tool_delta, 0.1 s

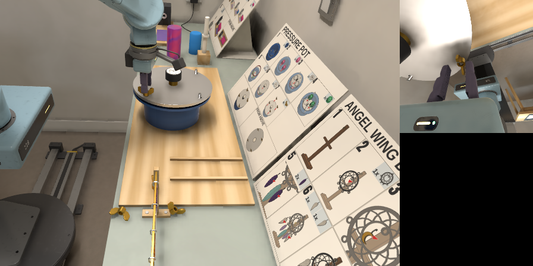R -109 399 704, 0 100 0, -10 0 -100, 30. Base. Camera 549, 5 60 79, 100 -8 0

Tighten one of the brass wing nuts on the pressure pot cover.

R500498510500500500500 B500500500
